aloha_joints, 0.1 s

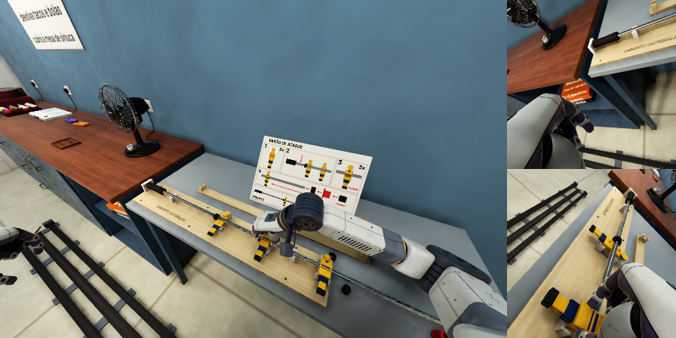R joints 43 45 -53 125 55 -71 10, 450 -91 59, 4 -2 -100, 57 82 0, 15, tips 15 25 124, 15 66 125, 6 44 66, -10 41 58, -22 41 53. L joints -22 61 48 122 70 -86 9, 400 486 174, 0 0 -100, -100 0 0, 32, tips 15 -14 124, 15 -79 125, 6 -43 74, -10 -41 66, -21 -39 60. Torso joints 706. Base. Camera 136 -12 575, 81 -11 -57, -13 -99 0
[-0.381, 1.065, 0.841, 2.123, 1.225, -1.508, 0.153, 0.34, 0.015, -0.014, 0.124, 0.015, -0.079, 0.125, 0.006, -0.043, 0.074, -0.010, -0.041, 0.066, -0.021, -0.039, 0.060, 0.747, 0.785, -0.929, 2.179, 0.952, -1.232, 0.168, 0.16, 0.015, 0.025, 0.124, 0.015, 0.066, 0.125, 0.006, 0.044, 0.066, -0.010, 0.041, 0.058, -0.022, 0.041, 0.053, 0.706, 0.000, 0.000, 0.000]

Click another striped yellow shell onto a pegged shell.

[-0.380, 1.068, 0.837, 2.120, 1.225, -1.506, 0.155, 0.33, 0.015, -0.014, 0.124, 0.015, -0.079, 0.125, 0.006, -0.043, 0.073, -0.010, -0.041, 0.066, -0.021, -0.039, 0.060, 0.744, 0.784, -0.932, 2.174, 0.951, -1.229, 0.164, 0.01, 0.017, 0.045, 0.118, 0.018, 0.047, 0.119, 0.006, 0.045, 0.064, -0.011, 0.042, 0.056, -0.021, 0.042, 0.053, 0.705, 0.000, 0.000, 0.000]
